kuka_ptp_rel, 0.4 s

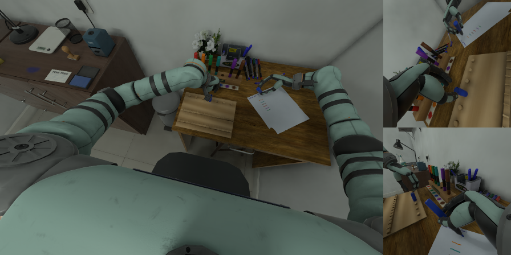R joints 47 39 -26 54 135 -89 1, 548 -202 77, -46 61 -64, 79 61 1, 10, tips 12 27 105, 17 50 105, 3 50 105. L joints 51 31 -51 103 57 -82 56, 496 20 75, 0 0 -100, -81 59 0, 25, tips 13 -21 104, 20 -58 105, 5 -58 105. Torso joints 230. Base. Camera 126 13 577, 33 11 -94, 22 -97 -3

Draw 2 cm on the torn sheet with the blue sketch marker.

R: PTP_REL {A1 -0.22, A2 0.13, A3 0.08, A4 0.01, A5 -0.30, A6 0.51, A7 0.03}
R: GRIP(0.0)
L: PTP_REL {A1 -0.03, A2 -0.04, A3 -0.03, A4 -0.02, A5 -0.06, A6 0.02, A7 0.01}
L: GRIP(24.9)
